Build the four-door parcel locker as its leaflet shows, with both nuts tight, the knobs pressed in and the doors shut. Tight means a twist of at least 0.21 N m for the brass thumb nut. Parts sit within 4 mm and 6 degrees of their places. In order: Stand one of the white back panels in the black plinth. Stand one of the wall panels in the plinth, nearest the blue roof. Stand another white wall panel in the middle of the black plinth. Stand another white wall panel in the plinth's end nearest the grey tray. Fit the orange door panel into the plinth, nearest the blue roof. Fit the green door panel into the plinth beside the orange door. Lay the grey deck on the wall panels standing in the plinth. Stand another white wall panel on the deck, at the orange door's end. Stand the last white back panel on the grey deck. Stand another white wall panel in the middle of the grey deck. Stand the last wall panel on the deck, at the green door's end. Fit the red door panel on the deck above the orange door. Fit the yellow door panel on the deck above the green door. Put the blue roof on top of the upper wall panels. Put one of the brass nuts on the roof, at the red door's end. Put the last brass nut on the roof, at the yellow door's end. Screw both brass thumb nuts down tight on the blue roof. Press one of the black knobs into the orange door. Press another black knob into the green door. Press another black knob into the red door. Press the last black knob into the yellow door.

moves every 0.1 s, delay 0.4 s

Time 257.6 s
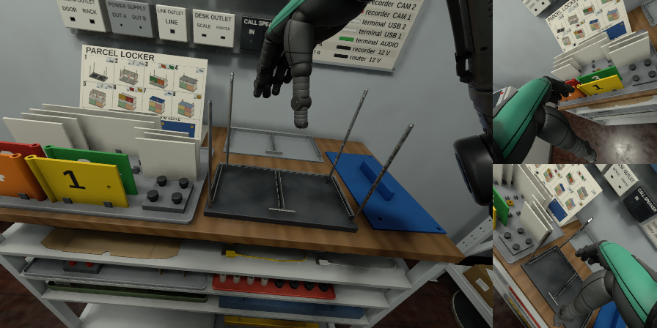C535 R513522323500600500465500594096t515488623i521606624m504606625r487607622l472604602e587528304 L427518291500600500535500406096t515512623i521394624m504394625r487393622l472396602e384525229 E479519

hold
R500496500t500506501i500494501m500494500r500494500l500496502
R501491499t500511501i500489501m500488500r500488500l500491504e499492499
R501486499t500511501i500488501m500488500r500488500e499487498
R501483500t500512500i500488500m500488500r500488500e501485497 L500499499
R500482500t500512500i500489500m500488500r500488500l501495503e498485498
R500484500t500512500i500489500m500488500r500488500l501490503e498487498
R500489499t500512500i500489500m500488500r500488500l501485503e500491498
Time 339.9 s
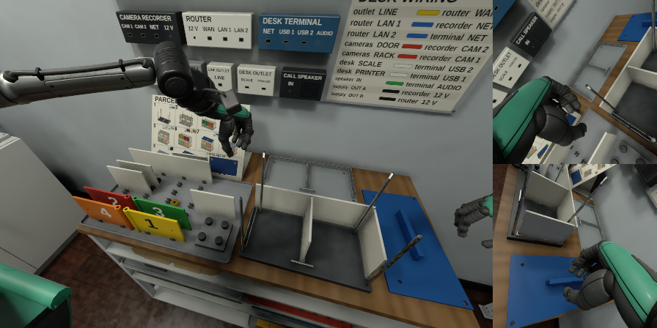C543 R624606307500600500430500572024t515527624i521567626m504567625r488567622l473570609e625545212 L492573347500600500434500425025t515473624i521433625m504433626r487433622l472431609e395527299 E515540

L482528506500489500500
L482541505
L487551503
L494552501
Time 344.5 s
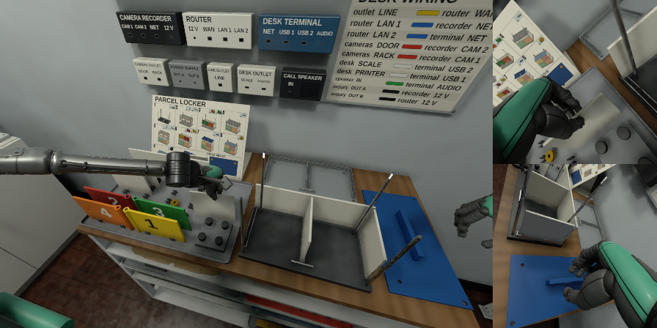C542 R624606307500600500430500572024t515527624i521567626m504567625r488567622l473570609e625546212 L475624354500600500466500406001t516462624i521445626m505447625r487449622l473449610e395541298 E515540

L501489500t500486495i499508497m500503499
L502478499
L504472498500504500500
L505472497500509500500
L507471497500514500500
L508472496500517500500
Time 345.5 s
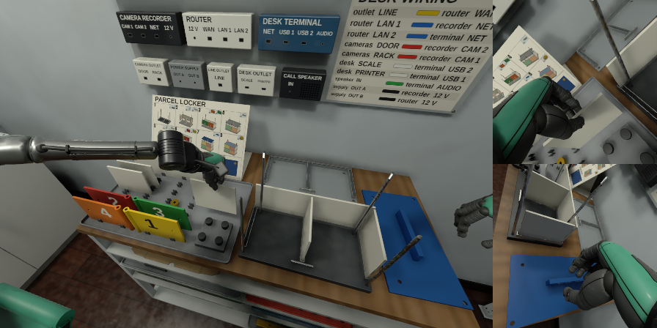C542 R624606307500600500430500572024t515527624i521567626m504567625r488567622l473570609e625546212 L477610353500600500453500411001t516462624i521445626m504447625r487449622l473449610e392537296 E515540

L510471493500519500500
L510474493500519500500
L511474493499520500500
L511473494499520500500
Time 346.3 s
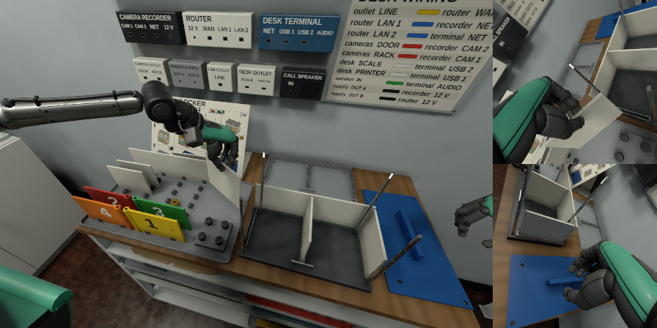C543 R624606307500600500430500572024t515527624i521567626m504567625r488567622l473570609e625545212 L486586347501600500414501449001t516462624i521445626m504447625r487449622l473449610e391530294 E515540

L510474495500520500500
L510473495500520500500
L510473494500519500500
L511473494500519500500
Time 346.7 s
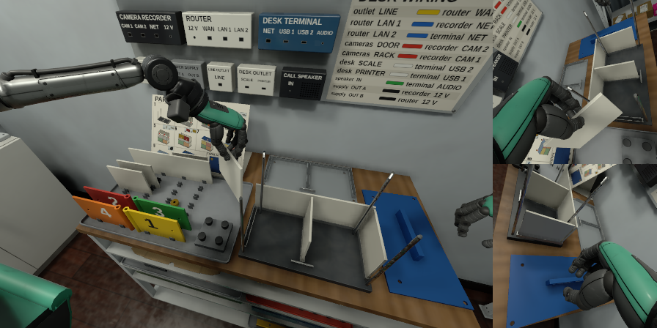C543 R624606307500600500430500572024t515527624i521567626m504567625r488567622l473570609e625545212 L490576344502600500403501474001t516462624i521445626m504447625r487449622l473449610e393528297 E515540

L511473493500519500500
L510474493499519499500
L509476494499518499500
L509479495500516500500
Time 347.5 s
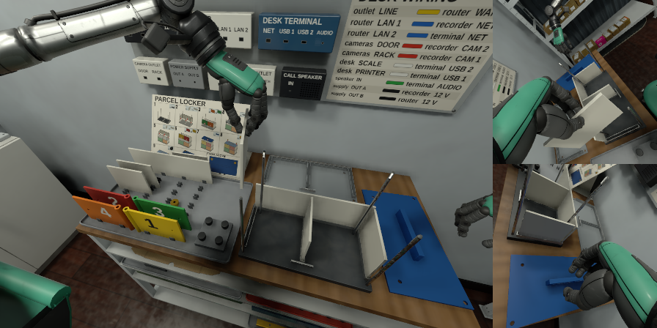C543 R624606307500600500430500572024t515527624i521567626m504567625r488567622l473570609e625545212 L499554340502600499404503528001t516462624i521445626m504447625r487449622l473449610e405522306 E515540

L502496500
hold
Lt500487496m500504498r500501500
hold
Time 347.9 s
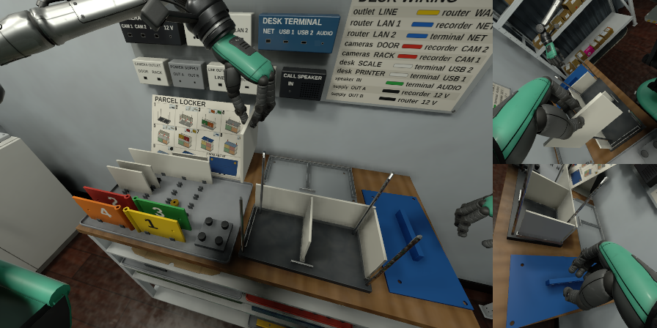C543 R624606307500600500430500572024t515527624i521567626m504567625r488567622l473570609e625545212 L501549338502600499409502541001t516462624i521445626m504447625r487449622l473449610e410520308 E515540

L499500499
L498501496502500499500
L497503494504500497500
L496508493504501497500
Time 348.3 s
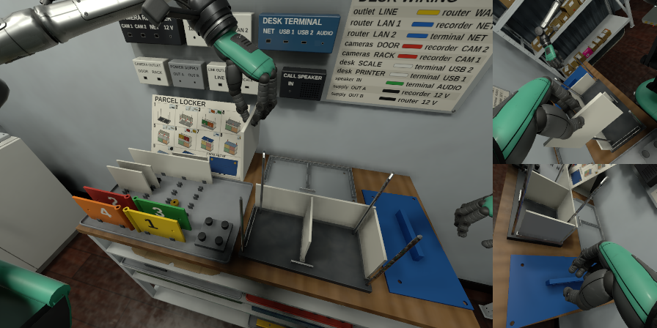C543 R624606307500600500430500572024t515527624i521567626m504567625r488567622l473570609e625545212 L501548338502600499410503543001t516462624i521445626m504447625r487449622l473449610e411519309 E515540

L496516494503501497500
L498529497502500498500
L499540500
L500549501e495514499
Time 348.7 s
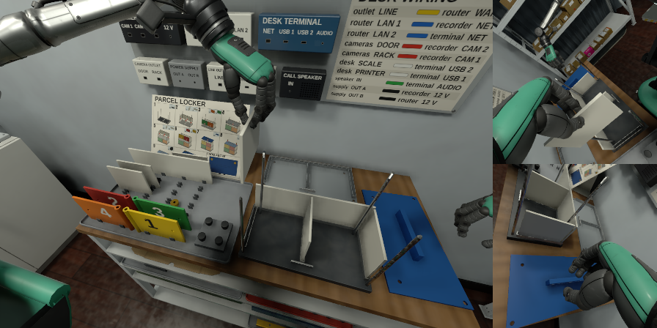C543 R624606307500600500430500572024t515527624i521567626m504567625r488567622l473570609e625545212 L501549337505600502410503543001t516462625i521445626m504447625r487449622l473449610e409520308 E515540

L500553501e496514500
L500555499e499516501
L500556499e499518501
L499556499
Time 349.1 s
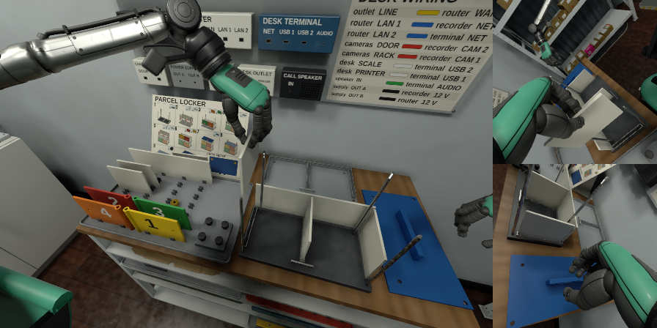C543 R624606307500600500430500572024t515527624i521567626m504567625r488567622l473570609e625545212 L500562336507600504410504543001t516462625i521445626m504447625r487449622l473449610e405525306 E515540

L499555500
L499551500
L500544500
L501537500e505511503
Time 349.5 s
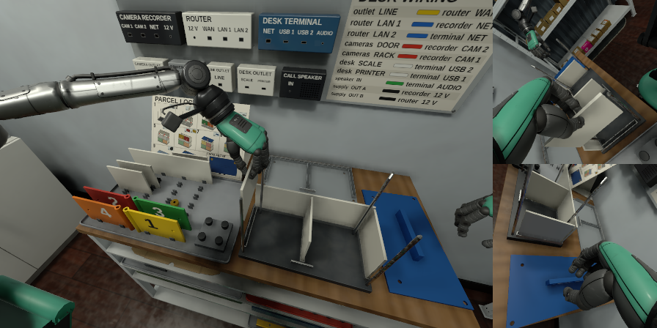C542 R624606307500600500430500572024t515527624i521567626m504567625r488567622l473570609e625546212 L500585336507600504410504543001t516462625i521445626m504447625r487449622l473449610e404532306 E515540

L501530500e505507503
L500521500
L500514500
L500507500
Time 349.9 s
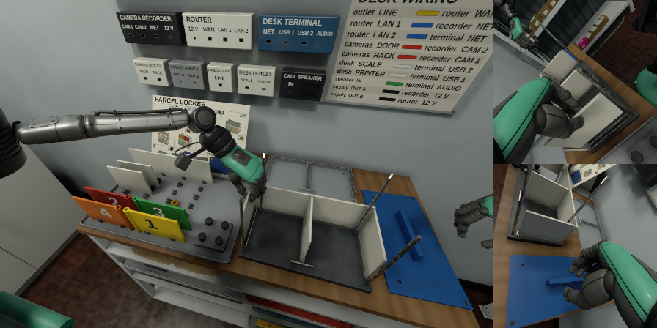C542 R624606307500600500430500572024t515527624i521567626m504567625r488567622l473570609e625546212 L500606336507600504410504543001t516462625i521445626m504447625r487449622l473449610e405540307 E515540

hold
hold
hold
L499500500501500500500
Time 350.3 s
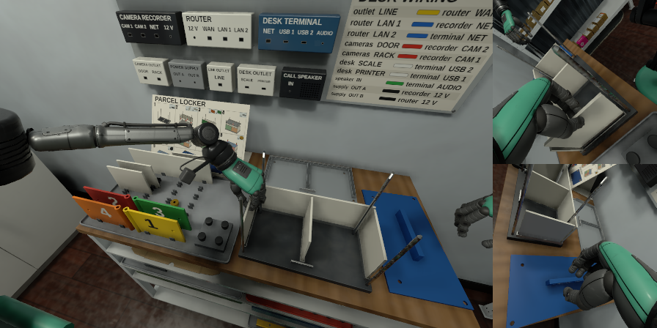C543 R624606307500600500430500572024t515527624i521567626m504567625r488567622l473570609e625545212 L500614336507600504410504543001t516462625i521445626m504447625r487449622l473449610e407542308 E515540

L500502500502500500500
L500503500
L500503500
L499503500
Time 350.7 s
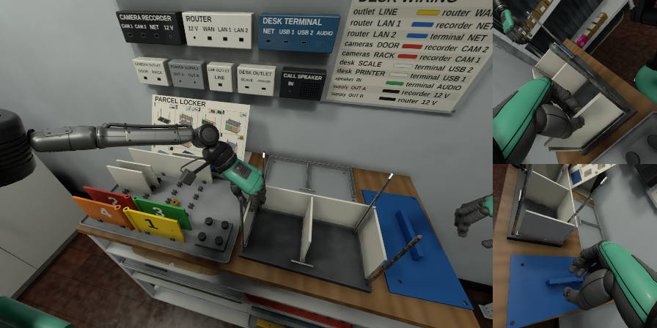C543 R624606307500600500430500572024t515527624i521567626m504567625r488567622l473570609e625545212 L500614336507600505410504543001t516462625i521445626m504447625r487449622l473449610e407543308 E515540

L500503500
L500503499
L500502498
L499503498
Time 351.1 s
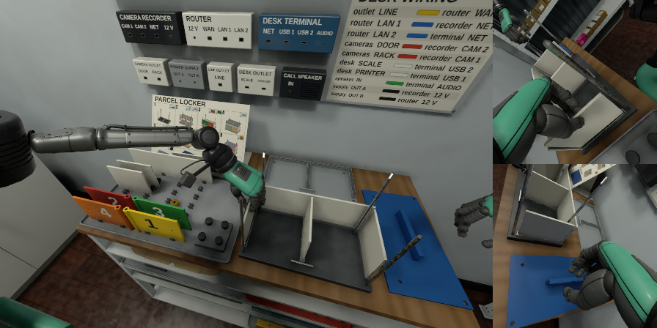C543 R624606307500600500430500572024t515527624i521567626m504567625r488567622l473570609e625545212 L500615336507600506410503543001t516462625i521445626m504447625r487449622l473449610e407543308 E515540

L499504499
L500504501499500501500
L501503503498500501500
L501503503498500501500
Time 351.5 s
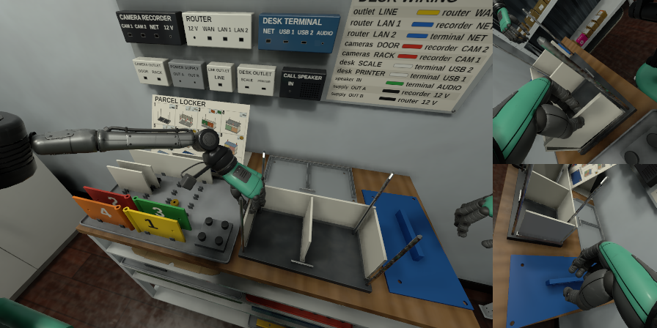C543 R624606307500600500430500572024t515527624i521567626m504567625r488567622l473570609e625545212 L500617336507600506410503543001t516462625i521445626m504447625r487449622l473449610e407543308 E515540

L501502503498500501500
L501502502498500501500
L501504502498500500500
L500504501
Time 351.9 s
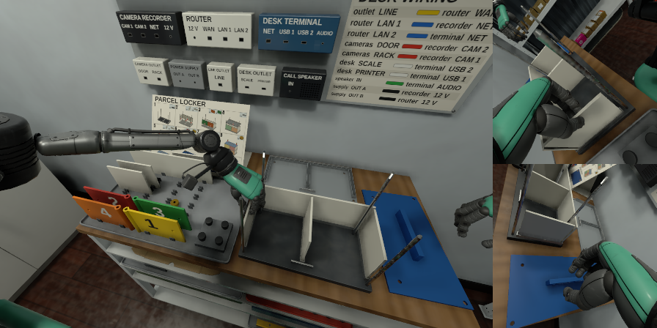C543 R624606307500600500430500572024t515527624i521567626m504567625r488567622l473570609e625545212 L500618337506600504410503543001t516462625i521445626m504447625r487449622l473449610e408544309 E515540

L500503500
hold
hold
hold
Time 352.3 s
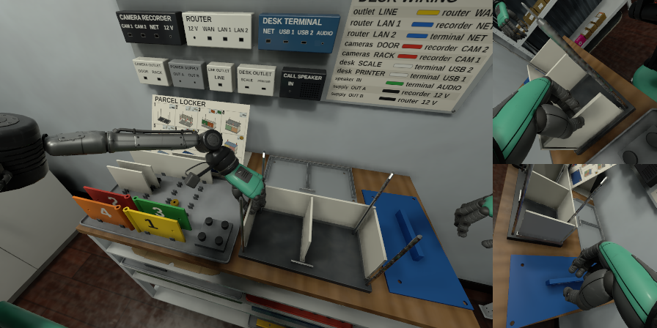C543 R624606307500600500430500572024t515527624i521567626m504567625r488567622l473570609e625545212 L501620338505600502410504543001t516462625i521445626m504447625r487449622l473449610e410545310 E515540

L500500500
hold
L500500500
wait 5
Lt499490497i500507498m500502499
Lt500497499i500502499m500501500r500501500
Lt500501500i500499500m500499500r500499500l500499500
Lt500501500m500499500r500498500l500498500
Lt500502500i500498500m500498500r500497500l500497500
Lt500502500i500498500m500497500r500497500l500497500
Lt500505500i500494500m500493500r500493500l500494500
Lt500509500i500491500m500489500r501490500l499486500
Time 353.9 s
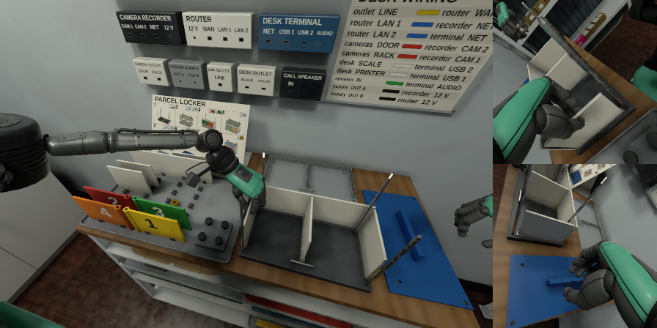C543 R624606307500600500430500572024t515527624i521567626m504567625r488567622l473570609e625545212 L501620338505600502410504543004t516463625i521443626m504446626r487448622l473449610e410545310 E515540

Lr501492499l500487500
Lr500492499l500491500
Lr500495500l500496500
hold
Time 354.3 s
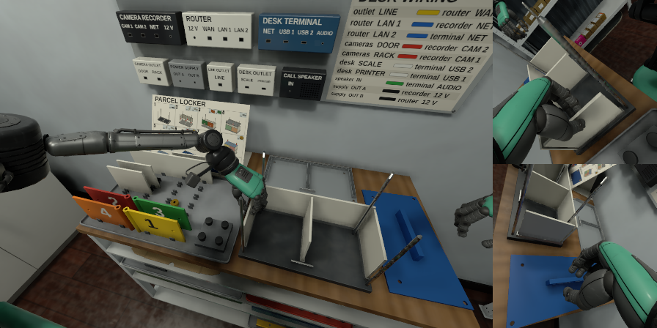C543 R624606307500600500430500572024t515527624i521567626m504567625r488567622l473570609e625545212 L501620338505600502410504543012t516467625i521439626m504441625r487443622l473443609e410545310 E515540

Lt499500500
hold
hold
hold
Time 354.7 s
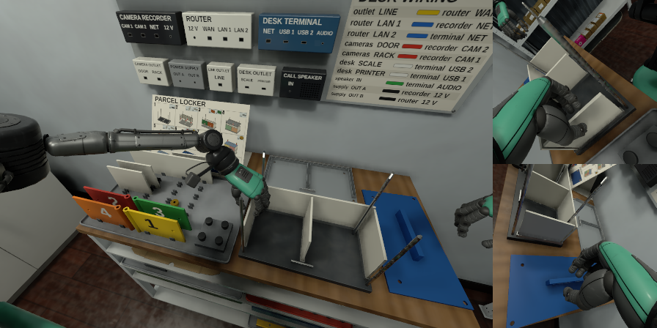C543 R624606307500600500430500572024t515527624i521567626m504567625r488567622l473570609e625545212 L501620338505600502410504543025t516473625i521433626m504433626r488433622l472431610e410545310 E515540

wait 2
L500499500
L500495500
L499489500
L499478499
L500468500
L500458500
L500452500e496480499
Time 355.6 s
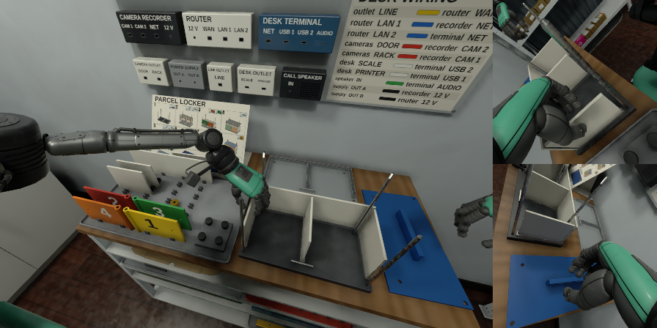C543 R624606307500600500430500572024t515527624i521567626m504567625r488567622l473570609e625545212 L501618338505600502410504543025t515473625i521433626m504433626r488433622l472431610e410545310 E515540

L500447500
L501446500
L501450499
L500456500e501484500
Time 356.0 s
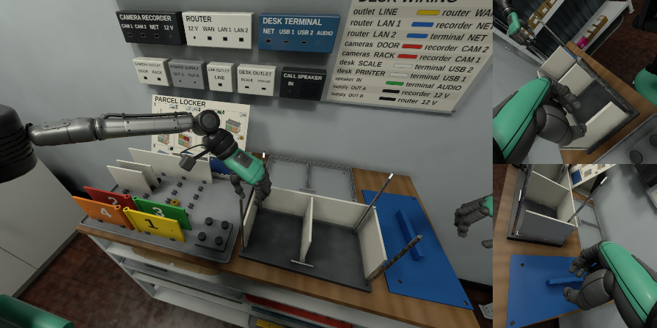C543 R624606307500600500430500572024t515527624i521567626m504567625r488567622l473570609e625545212 L501605337505600502410504543025t515473625i521433626m504433626r488433622l472431610e408541309 E515540

L499465500
L500474501
L500485501
hold
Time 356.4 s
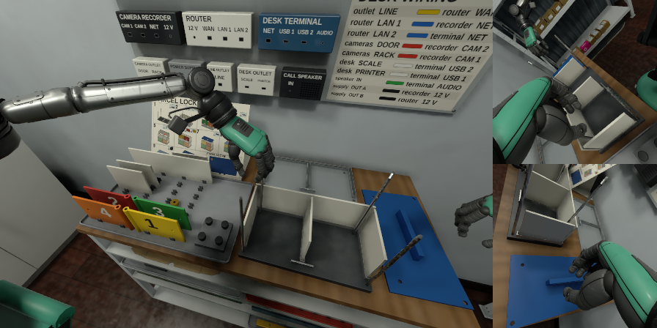C543 R624606307500600500430500572024t515527624i521567626m504567625r488567622l473570609e625545212 L501584337505600502410504543025t515473625i521433626m504433626r488433622l472431610e406534308 E515540

L500499500
hold
B499500501
B490500510
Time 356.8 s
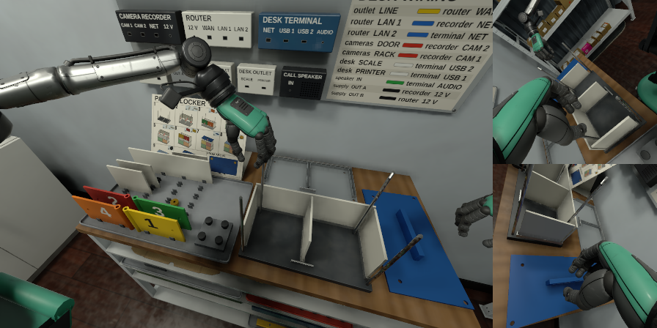C543 R624606307500600500430500572024t515527624i521567626m504567625r488567622l473570609e625545212 L501574338505600502410504543025t515473625i521433626m504433626r488433622l472431610e406529308 E515540

L500500499 B475500525
B461500539
B456500543
B461501539
B475501525
hold
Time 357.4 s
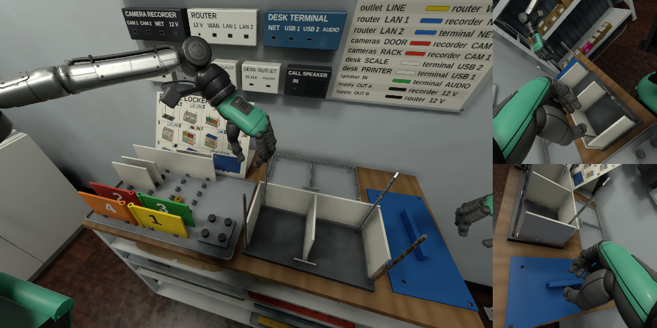C543 R624606306500600499430500572024t515527624i521567626m504567625r488567622l473570609e624545210 L500575337505600501410504543025t515473625i521433626m504433626r488433622l472431610e405529305 E515540

hold
hold
hold
hold
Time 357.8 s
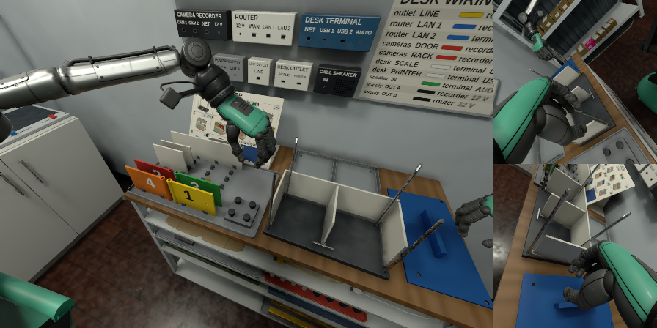C542 R625604308501600501430500572024t515527624i521567626m504567625r488567622l473570609e627546216 L501573338506600503410504543025t515473625i521433626m504433626r488433622l472431610e408529311 E515540

hold
hold
hold
hold
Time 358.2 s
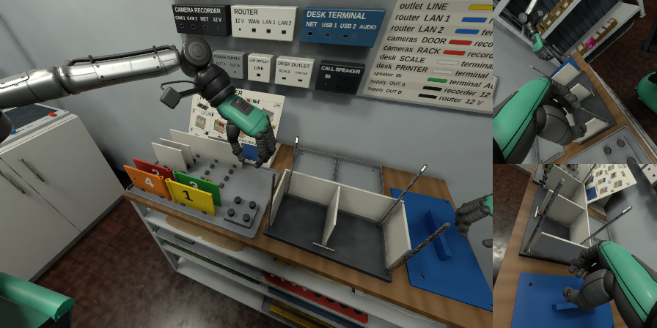C543 R624606307500600499430500572024t515527624i521567626m504567625r488567622l473570609e624545211 L501575337505600501410504543025t515473625i521433626m504433626r488433622l472431610e406529306 E515540

hold
L493502502500497500500t500496500i500504500m500503500r500503500l500503500
L485505505500493500500t501495499i500503499m500501499
L477509509500489500500t501491498i500505499m500503499
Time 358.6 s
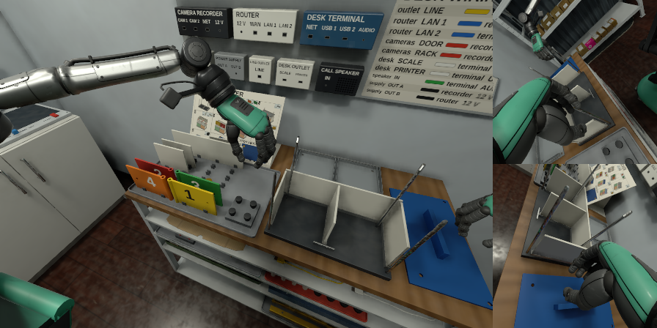C543 R624606307500600500430500572024t515527624i521567626m504567625r488567622l473570609e625545212 L501574337505600502410504543025t515473625i521433626m504433626r488433622l472431610e406529308 E515540

L472511513499486500500t500499500i500501500m500502500
L467514516499484500500
L464516516499482500500
L461516517500481501500
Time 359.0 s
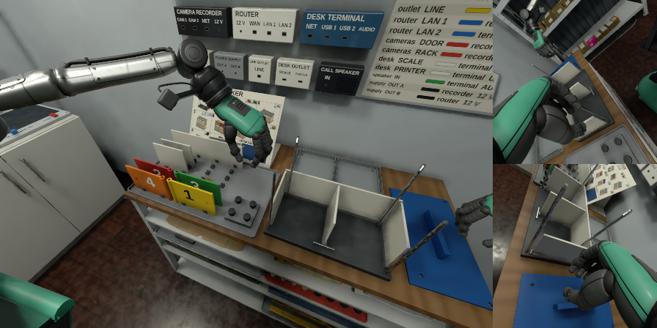C543 R624606307500600500430500572024t515527624i521567626m504567625r488567622l473570609e625545212 L498575339505600502408504539020t515470625i521436626m504435625r488435622l472433610e404530307 E515540

L461515517500481501500e480502479
L461515518499481501500
L462515518499481500500
L462516517499481500500
